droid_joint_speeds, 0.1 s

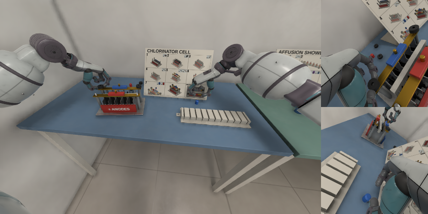R joints 117 24 -74 72 109 -79 -57, 834 15 56, 1 0 -100, -20 98 0, 19, tips 25 31 133, 25 86 135, 9 54 93. L joints 30 74 26 115 74 -78 14, 625 543 110, 0 0 -100, -100 8 0, 8, tips 16 -37 134, 36 -75 135, 9 -56 87. Torso joints 285. Camera 255 31 423, 71 28 -65, 37 -93 0

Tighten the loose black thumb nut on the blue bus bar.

[0.00, 0.00, 0.00, 0.00, 0.00, 0.00, 0.00, 0.84, 0.000, 0.000, 0.000, 0.000, 0.000, 0.000, 0.000, 0.000, 0.000, 0.00, 0.00, 0.00, 0.00, 0.00, 0.00, 0.00, 1.00, -0.057, 0.095, 0.031, 0.045, -0.083, 0.032, 0.000, 0.000, 0.000, 0.000]
